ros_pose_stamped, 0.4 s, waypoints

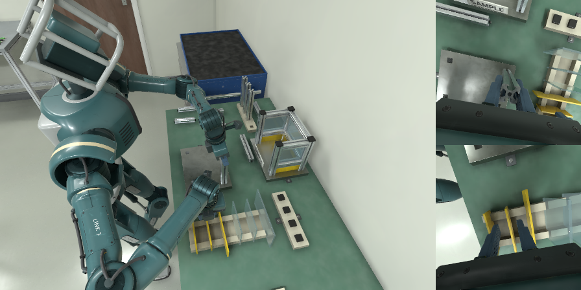R 346 -288 97, 0 14 -99, 100 0 0, 32. L 448 -113 163, 24 0 -97, -1 -100 0, 25. Base. Camera 302 -679 857, 14 67 -73, 98 -21 0
right_pose: {position: {x: 0.3461, y: -0.2879, z: 0.0971}, orientation: {x: -0.706, y: -0.704, z: -0.051, w: 0.049}}
right_gripper: {position: 0.0325}
left_pose: {position: {x: 0.4481, y: -0.1127, z: 0.1634}, orientation: {x: -0.992, y: 0.004, z: -0.122, w: 0.002}}
left_gripper: {position: 0.0249}
base: {forward: 0.0000, left: 0.0000, turn_left: 0.000}

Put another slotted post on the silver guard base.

right_pose: {position: {x: 0.3460, y: -0.2881, z: 0.0969}, orientation: {x: -0.706, y: -0.704, z: -0.051, w: 0.049}}
left_pose: {position: {x: 0.4480, y: -0.1134, z: 0.1628}, orientation: {x: -0.992, y: 0.003, z: -0.125, w: -0.003}}
left_gripper: {position: 0.0429}
base: {forward: -0.0008, left: -0.0004, turn_left: 0.000}
